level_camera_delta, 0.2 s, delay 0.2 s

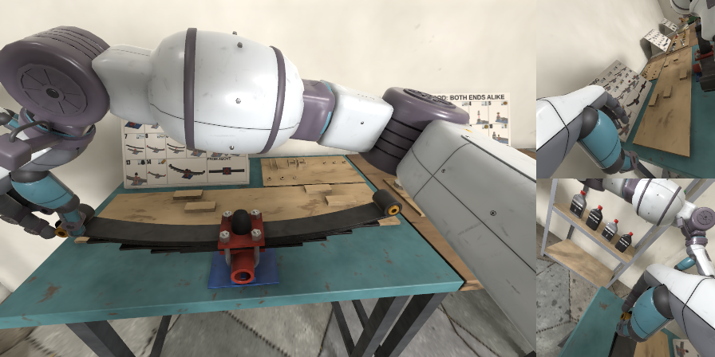R -336 237 243, -5 99 10, -100 -5 -5, 9, tips 21 36 154, 24 76 157, 8 54 93. L -529 206 405, 19 97 18, -69 26 -68, 57, tips 21 -19 153, 30 -97 155, 6 -96 155. Base. Head -4 31. Camera 392, 0 52 86, 100 0 0

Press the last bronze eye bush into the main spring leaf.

R501502498500500500491t501512498i501491498m500500500 L500500500500500500499t500500500i500500500m500500500 B500500500
